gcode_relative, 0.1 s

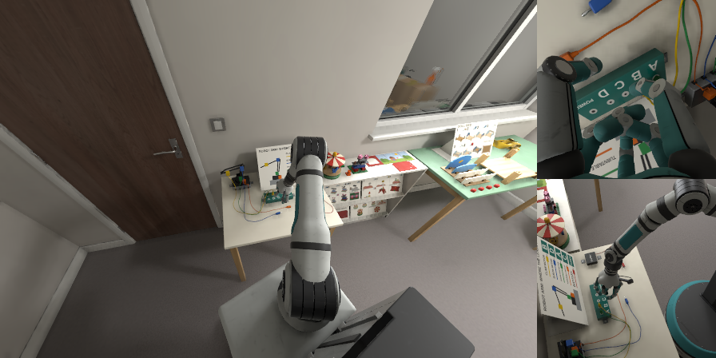R 615 -307 81, 35 10 -93, 93 -14 34, 53, tips 0 -61 146, 19 -7 147, -12 -18 92, -12 17 147, 14 5 119. Base. Camera 12 142 966, 60 -37 -71, -52 -86 0

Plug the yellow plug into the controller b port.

G91 G1 X-4.7 Y-1.5 Z2.1 A-2.5 B2.4 C1.1 S52.5
